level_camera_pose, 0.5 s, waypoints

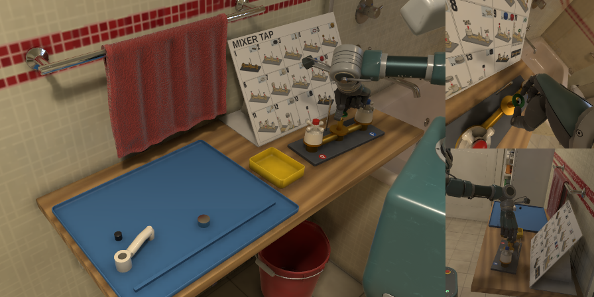R 334 613 1037, 0 100 0, 54 0 84, 16, tips 17 25 107, 17 68 108, 6 44 64, -10 42 57, -22 41 52. Base. Camera 698, 0 57 82, 100 -1 0
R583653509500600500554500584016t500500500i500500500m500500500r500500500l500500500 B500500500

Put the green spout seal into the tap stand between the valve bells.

R583656509500600500554500584001t500502499i501496499l500499501
